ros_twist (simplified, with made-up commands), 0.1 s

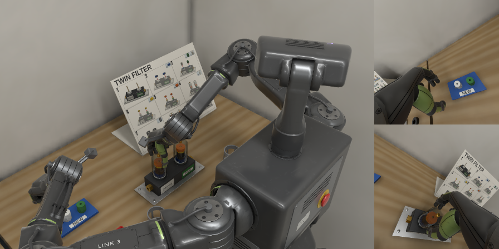R 463 -33 956, 0 0 -100, 96 -27 0, 57, tips 15 10 124, 24 82 125, 7 82 126, -10 41 60, -22 40 54. L 528 305 970, 0 0 -100, -99 -17 0, 47, tips 15 -16 124, 24 -78 125, 6 -77 125, -10 -40 66, -22 -39 60. Base. Camera -261 610 1862, 53 -57 -62, -73 -69 1

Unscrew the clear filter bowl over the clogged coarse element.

right_twist: {linear: {x: 0.000, y: 0.000, z: 0.000}, angular: {x: 0.00, y: 0.00, z: -1.98}}
right_gripper: {position: 0.056}
right_thumb: {thumb_x: 0.000, thumb_y: 0.000, thumb_z: 0.000}
right_index: {index_x: 0.000, index_y: 0.000, index_z: 0.000}
right_middle: {middle_x: 0.000, middle_y: 0.000, middle_z: 0.000}
right_ring: {ring_x: 0.000, ring_y: -0.007, ring_z: 0.026}
right_little: {little_x: 0.007, little_y: -0.019, little_z: 0.017}
left_twist: {linear: {x: 0.000, y: 0.000, z: 0.000}, angular: {x: 0.00, y: 0.00, z: 0.00}}
left_gripper: {position: 0.047}
left_thumb: {thumb_x: 0.000, thumb_y: 0.000, thumb_z: 0.000}
left_index: {index_x: 0.000, index_y: 0.000, index_z: 0.000}
left_middle: {middle_x: 0.000, middle_y: 0.000, middle_z: 0.000}
left_ring: {ring_x: 0.000, ring_y: 0.000, ring_z: 0.000}
left_little: {little_x: 0.000, little_y: 0.000, little_z: 0.000}
cmd_vel: {linear: {x: 0.000, y: 0.000}, angular: {z: 0.00}}
